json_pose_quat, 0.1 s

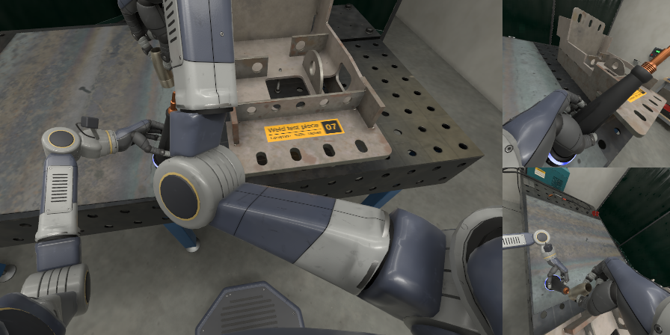R 500 90 418, -1 0 -100, 71 71 0, 10, tips 16 30 124, 16 65 125, 6 45 63, -10 43 56, -22 42 51. L 540 151 144, -24 -79 -56, -95 30 -2, 40, tips 14 -20 124, 21 -72 125, 5 -77 126, -13 -80 121, -27 -87 110. Head -9 56. Camera 105 -8 641, 55 -9 -83, -15 -99 0
{"right": {"position": [0.500, 0.090, 0.418], "rotation": [0.003, -0.384, -0.923, 0.000], "gripper": 0.010, "thumb": [0.016, 0.030, 0.124], "index": [0.016, 0.065, 0.125], "middle": [0.006, 0.045, 0.063], "ring": [-0.010, 0.043, 0.056], "little": [-0.022, 0.042, 0.051]}, "left": {"position": [0.540, 0.151, 0.144], "rotation": [0.373, 0.518, -0.715, 0.284], "gripper": 0.040, "thumb": [0.014, -0.020, 0.124], "index": [0.021, -0.072, 0.125], "middle": [0.005, -0.077, 0.126], "ring": [-0.013, -0.080, 0.121], "little": [-0.027, -0.087, 0.110]}, "head": [-0.154, 0.982]}

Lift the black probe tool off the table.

{"right": {"position": [0.500, 0.089, 0.418], "gripper": 0.000, "thumb": [0.017, 0.047, 0.119], "index": [0.017, 0.048, 0.120], "ring": [-0.010, 0.044, 0.055]}, "left": {"position": [0.531, 0.138, 0.144], "rotation": [0.385, 0.543, -0.672, 0.325], "gripper": 0.025, "thumb": [0.019, -0.062, 0.108], "index": [0.020, -0.049, 0.118], "middle": [0.005, -0.063, 0.122], "ring": [-0.012, -0.073, 0.121], "little": [-0.027, -0.088, 0.110]}}
